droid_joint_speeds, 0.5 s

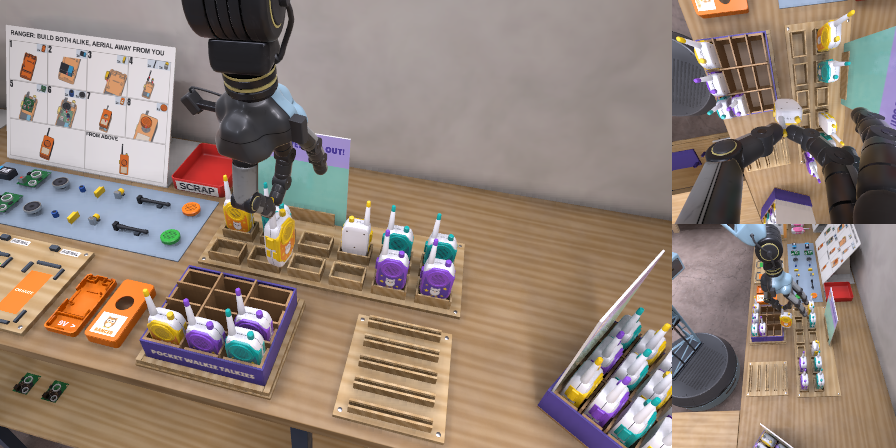R joints -11 32 13 110 -13 33 15, 669 231 234, 10 3 -99, 95 28 11, 1, tips 0 -13 175, 30 96 176, 0 12 177, -30 96 176. Torso joints 605. Camera 341 -167 650, 57 48 -67, 66 -75 3

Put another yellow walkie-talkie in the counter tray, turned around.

[-0.59, -0.11, -0.46, 0.16, 0.18, 0.00, 1.54, 1.00, 0.000, 0.000, 0.000, 0.000, 0.000, 0.000, 0.000, 0.000, 0.000, 0.000, 0.000, 0.000, 0.000]
